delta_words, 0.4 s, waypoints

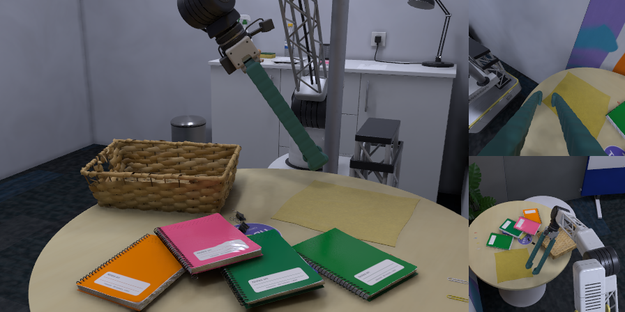R 177 332 1040, 57 82 5, 7 2 -100, 35. Camera 1146, 0 31 95, 100 0 0

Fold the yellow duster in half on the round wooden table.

R right 15 down 33 away 2 tipnear 1 ccw 1 tipleft 1
